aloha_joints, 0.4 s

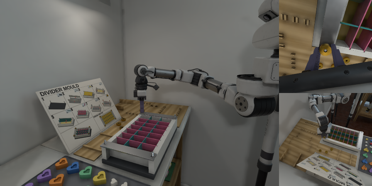R joints 55 97 -79 99 -81 99 -161, 747 -49 93, 0 0 -100, -43 90 0, 29. Torso joints 579. Base. Camera 401 711 397, 42 -88 -24, -91 -42 -3
[0.967, 1.691, -1.384, 1.723, -1.420, 1.736, -2.803, 0.26, 0.579, 0.000, 0.000, 0.000]

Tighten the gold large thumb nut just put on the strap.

[0.971, 1.718, -1.407, 1.727, -1.398, 1.706, -2.263, 0.21, 0.579, 0.000, 0.000, 0.000]
